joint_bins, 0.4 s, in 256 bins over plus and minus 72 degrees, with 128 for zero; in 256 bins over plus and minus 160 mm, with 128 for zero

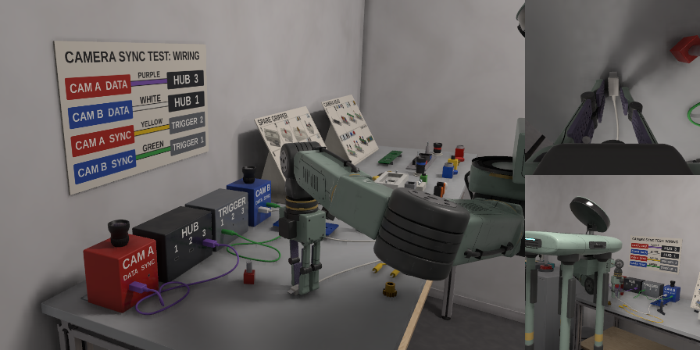R joints -79 102 80 127 -106 -93 -112, 576 92 885, -4 2 -100, 88 -47 -5, 26. Torso joints 617. Base. Camera 252 922 1330, 43 -87 -25, -89 -45 0

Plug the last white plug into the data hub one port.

126 127 128 130 130 130 128 34 128 128 128 128
